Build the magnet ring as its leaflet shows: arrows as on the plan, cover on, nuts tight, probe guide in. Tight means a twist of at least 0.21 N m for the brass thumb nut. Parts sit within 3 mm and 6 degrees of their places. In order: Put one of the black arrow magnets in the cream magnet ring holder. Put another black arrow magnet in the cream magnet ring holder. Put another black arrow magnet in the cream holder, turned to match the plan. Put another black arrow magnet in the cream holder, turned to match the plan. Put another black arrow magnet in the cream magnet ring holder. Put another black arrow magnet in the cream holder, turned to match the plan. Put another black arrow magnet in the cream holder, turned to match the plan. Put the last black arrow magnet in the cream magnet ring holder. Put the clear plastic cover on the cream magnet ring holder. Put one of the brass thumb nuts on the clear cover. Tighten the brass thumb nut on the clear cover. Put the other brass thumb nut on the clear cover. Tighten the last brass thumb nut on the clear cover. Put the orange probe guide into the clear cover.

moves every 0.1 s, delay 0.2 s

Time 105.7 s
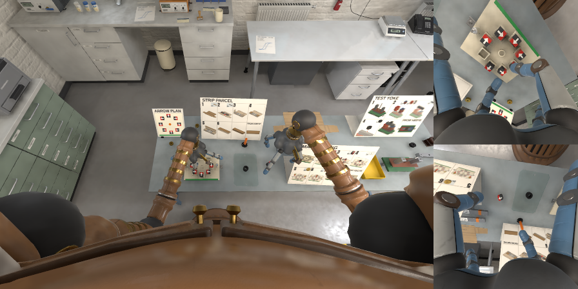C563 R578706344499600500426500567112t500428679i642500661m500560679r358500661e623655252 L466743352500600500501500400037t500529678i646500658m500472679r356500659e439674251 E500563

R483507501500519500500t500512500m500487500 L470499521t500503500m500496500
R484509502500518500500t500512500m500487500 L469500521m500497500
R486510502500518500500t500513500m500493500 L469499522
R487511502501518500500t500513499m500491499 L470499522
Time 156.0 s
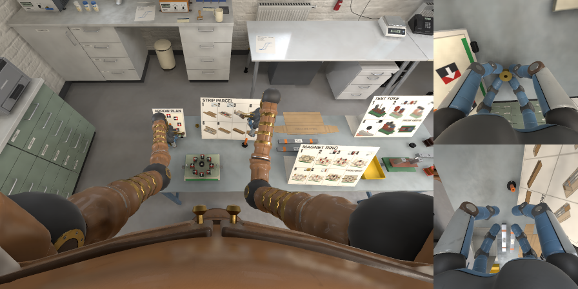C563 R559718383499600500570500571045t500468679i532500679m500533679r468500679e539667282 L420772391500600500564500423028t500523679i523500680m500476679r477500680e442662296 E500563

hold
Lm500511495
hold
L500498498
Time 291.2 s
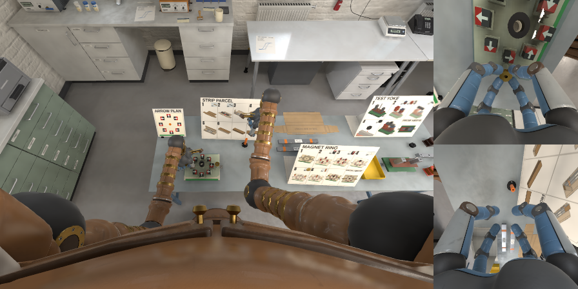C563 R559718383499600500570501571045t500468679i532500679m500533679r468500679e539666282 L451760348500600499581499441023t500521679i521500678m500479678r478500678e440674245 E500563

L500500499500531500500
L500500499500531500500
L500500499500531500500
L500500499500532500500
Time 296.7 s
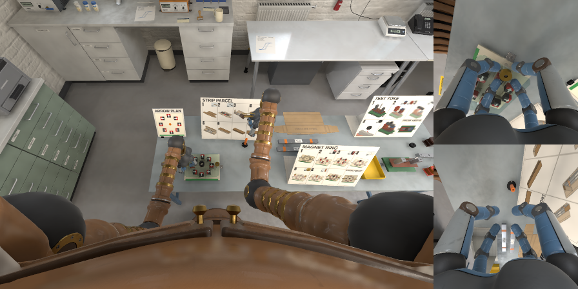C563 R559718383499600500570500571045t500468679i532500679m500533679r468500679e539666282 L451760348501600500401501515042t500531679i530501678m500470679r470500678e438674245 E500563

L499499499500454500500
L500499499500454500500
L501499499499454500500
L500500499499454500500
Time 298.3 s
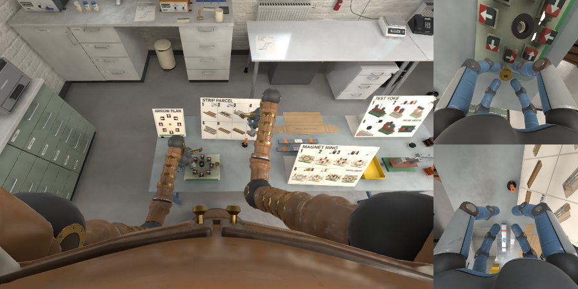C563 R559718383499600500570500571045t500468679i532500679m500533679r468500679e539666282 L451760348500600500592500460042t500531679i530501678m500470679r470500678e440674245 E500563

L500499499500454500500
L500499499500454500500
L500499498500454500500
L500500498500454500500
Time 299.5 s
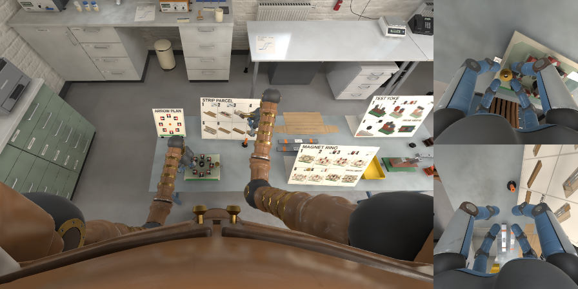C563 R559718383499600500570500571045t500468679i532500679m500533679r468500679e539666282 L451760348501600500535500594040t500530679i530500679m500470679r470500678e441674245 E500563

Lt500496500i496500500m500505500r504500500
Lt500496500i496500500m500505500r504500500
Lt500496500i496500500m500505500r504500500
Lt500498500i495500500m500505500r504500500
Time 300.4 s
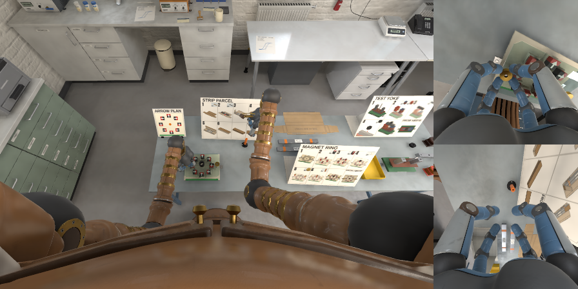C563 R559718383499600500570500571045t500468679i532500679m500533679r468500679e539667282 L451760348501600500535500594026t500523679i523500679m500478679r477500678e441674245 E500563

hold
Lr510500495
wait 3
L500498500
hold
hold
L501499500500503500500
L501499500500510500500
L500499500500519500500
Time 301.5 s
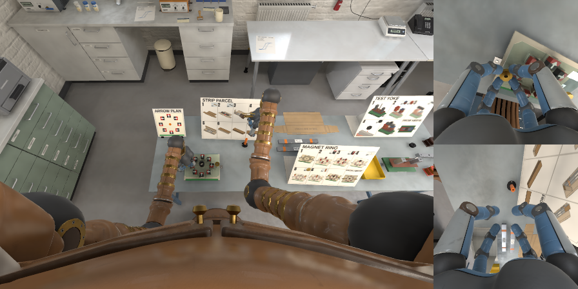C563 R559718383499600500570500571045t500468679i532500679m500533679r468500679e539666282 L451760348501600500537500593025t500523678i522499678m500478679r477500678e441674245 E500563

L500500500500526500500
L500500499501530500500i490502495
L501500499501531500500
L501500499500531500500
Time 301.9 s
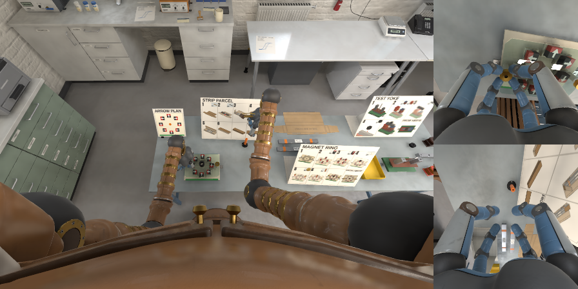C563 R559718383499600500570500571045t500468679i532500679m500533679r468500679e539666282 L451760348501600499563500578025t500523678i522499678m500478679r477500678e441674246 E500563

L500500499500532500500
L500500499501532500500
L501501499501532500500
L501500499500532500500
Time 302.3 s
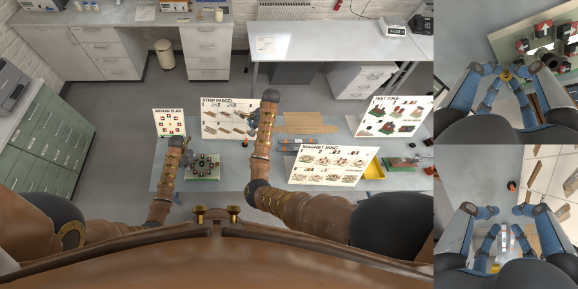C563 R559718383499600500570500571045t500468679i532500679m500533679r468500679e539666282 L451760348501600500594500533025t500523678i522500678m500478678r477500678e441674245 E500563

L500500499500531500500
L500500499500531500500
L501500499500532500500
L501500499500532500500
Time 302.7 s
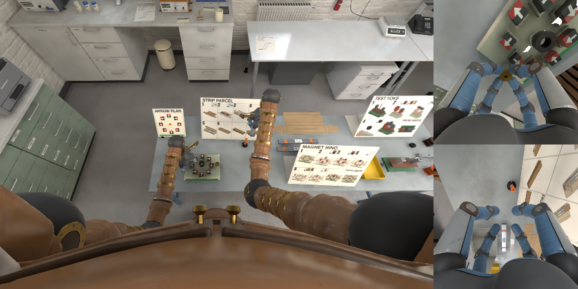C563 R559718383499600500570500571045t500468679i532500679m500533679r468500679e539666282 L451760348500600500600500490025t500523678i522500678m500478678r477500678e440674245 E500563

L500500499500531500500
L500500499500531500500
L500500499501531500500
L500500499501532500500
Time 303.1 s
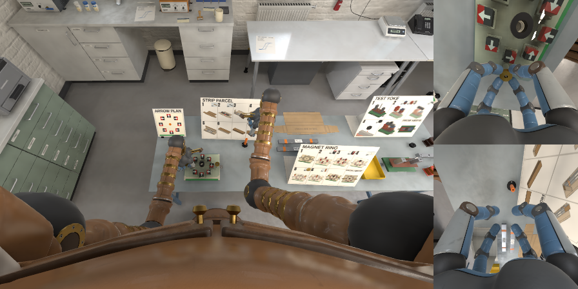C563 R559718383499600500570500571045t500468679i532500679m500533679r468500679e539666282 L451760348500600499579499439025t500523678i522500678m500478678r477500678e440674246 E500563

L500500499500532500500
L500500499500531500500
L500500499500531500500
L500500499500531500500
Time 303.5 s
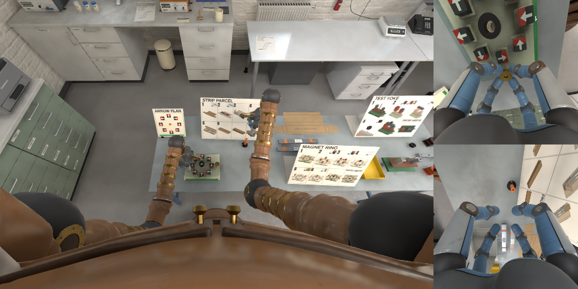C563 R559718383499600500570500571045t500468679i532500679m500533679r468500679e539667282 L451760348500600500547500411025t500523678i522500678m500478678r477500678e440674245 E500563

L500500499500532500500
L500500499500532500500
L500500499500531499500
L500500499500530499500
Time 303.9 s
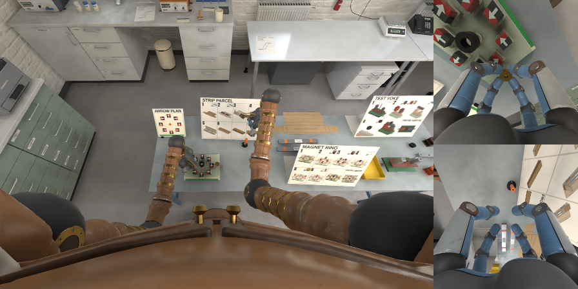C563 R559718383499600500570501571045t500468679i532500679m500533679r468500679e539666282 L451760348500600500499500400025t500523678i522500678m500478678r478500678e440674246 E500563

L500500499500530500500
L500500499501531500500
L500500499501532500500
L500500499500532500500
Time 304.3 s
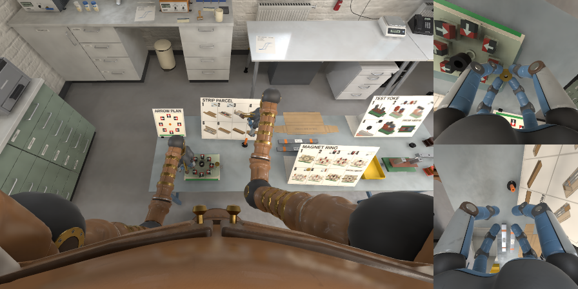C563 R559718383499600500570500571045t500468679i532500679m500533679r468500679e539666282 L451760348501600499453500412025t500523678i522500678m501478678r478500678e439674246 E500563

L500500499500531500500
L500500499500531500500
L500500499500531500500
L500500499501532500500
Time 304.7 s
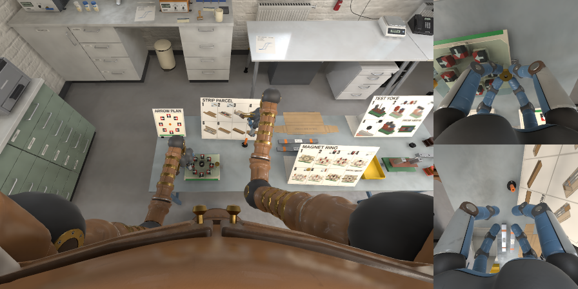C563 R559718383499600500570500571045t500468679i532500679m500533679r468500679e539666282 L451760348501600500417500444025t500523678i522500678m501478678r478500678e439674246 E500563

L499500499501532500500
L499500499500531500500i490500495m499511495
L500499500500531500500
L500500500500531500500
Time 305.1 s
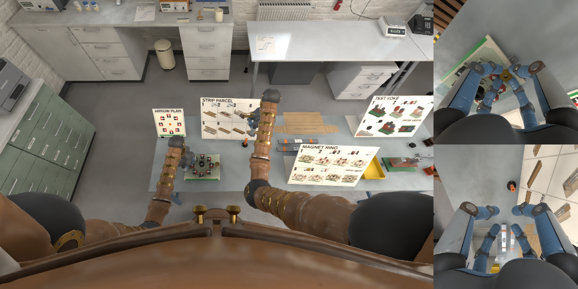C563 R559718383499600500570500571045t500468679i532500679m500533679r468500679e539666282 L451760348501600500400501491025t500523678i522500678m501478678r478500678e439674245 E500563

L500500499500532500500
L500500499501532500500
L500500500501531500500
L500500500500531500500
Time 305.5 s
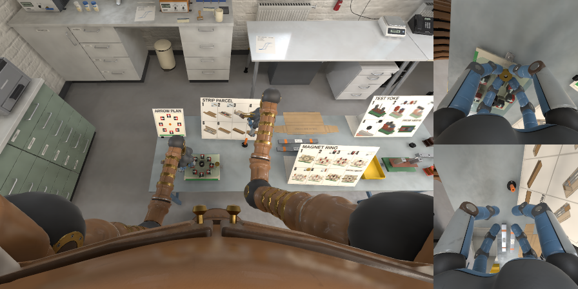C563 R559718383499600500570500571045t500468679i532500679m500533679r468500679e539666282 L451760348500600499408501539025t500523678i522500678m500478679r478500678e439674246 E500563

L500500500500531500500
L500499500500531500500
L500500500500531500500
L500500500501532500500
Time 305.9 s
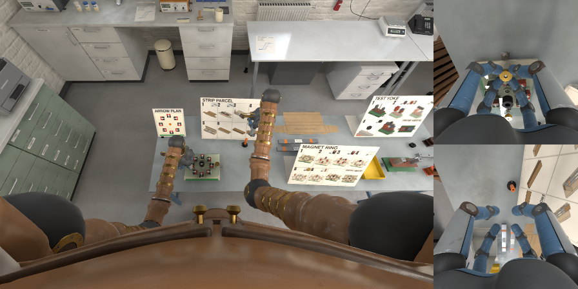C563 R559718383499600500570500571045t500468679i532500679m500533679r468500679e539666282 L451760348500600499442501581025t500523678i522499678m500478679r478500678e438674246 E500563

L500500499501529499500
L500500499500523500500
L500499500500516500500
hold
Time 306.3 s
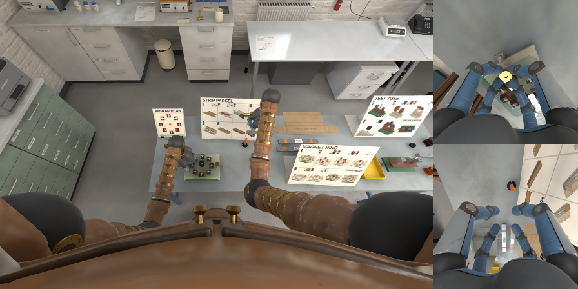C563 R559718383499600500570500571045t500468679i532500679m500533679r468500679e539666282 L451761348501600499481501598025t500522678i522499678m500478679r478500678e438674246 E500563

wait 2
Lt500497498i495501498m500506497r505500497
Lt500499500i499500500m500501500r501500500
Lt500501500i501500500m500499500r499500500
Lt500502500i502500500m500499500r499500500
L500500499t500502499i502500499m500498499r498500499
Lt500503500i503500500m500498500r497500500
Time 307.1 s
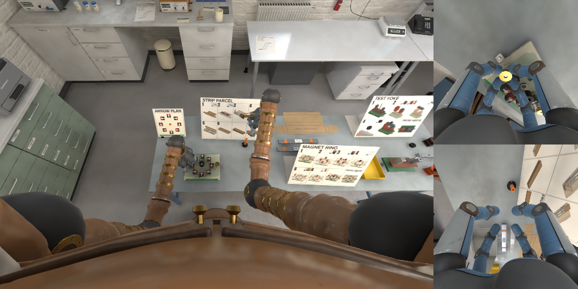C563 R559718383499600500570500571045t500468679i532500679m500533679r468500679e539666282 L451760348501600499487501599027t500523679i523499679m500476679r476499679e438674246 E500563

Lt500505500i505501500m500493499r494500500
Lt500505501i505501501m500494500
Lm500496500
hold
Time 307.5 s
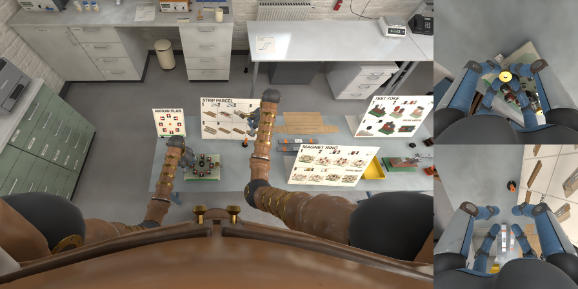C563 R559718383499600500570501571045t500468679i532500679m500533679r468500679e539666282 L451761348501600499487501599037t500528678i527499678m500472678r472499678e438674246 E500563

L501499499500497500500i501500500
L501498499500490500500i501500500r500501501
L500497499500479500500
L500498499500465500500
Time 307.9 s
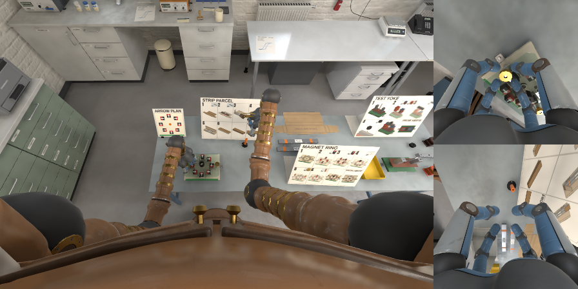C563 R559718383499600500570500571045t500468679i532500679m500533679r468500679e539666282 L451760348501600499485501599041t500530679i530500679m500469679r470499678e438674246 E500563

L500499499500456501500
L500500499500454501500
L500500499500454500500
L500499499500454500500
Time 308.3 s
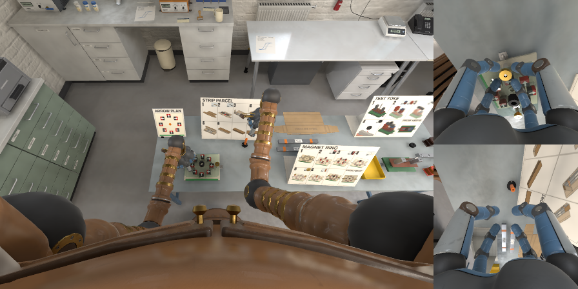C563 R559718383499600500570500571045t500468679i532500679m500533679r468500679e539666282 L451760348501600500440501580041t500530679i530500679m500469679r470500679e438674245 E500563

L500499499500454500500
L500499499500454500500
L501499499500454500500
L501499499499453500500
